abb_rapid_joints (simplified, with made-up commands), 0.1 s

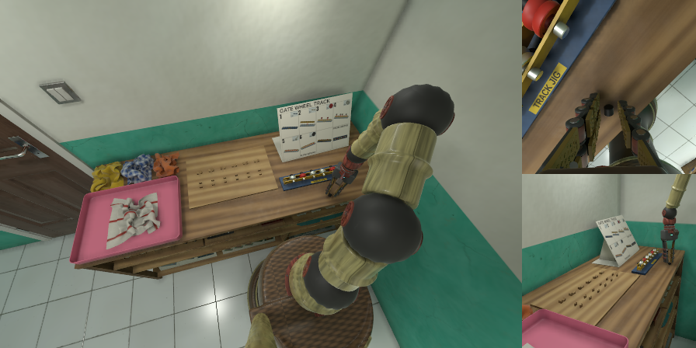R joints 40 18 44 94 2 32 7, 385 -291 32, -9 11 -99, -76 -65 0, 26. Torso joints 257. Base. Camera 43 170 934, 50 -13 -85, -25 -97 0
MoveAbsJ [40.1,18.2,43.6,94.0,2.3,31.9,7.4], v10, fine, tool0;
g_MoveTo 25.9;
Set_torso [257.1];
Set_base [0.0,0.0,0.0];

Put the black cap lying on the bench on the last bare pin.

MoveAbsJ [40.3,18.4,43.9,94.0,2.7,31.2,6.9], v40, fine, tool0;
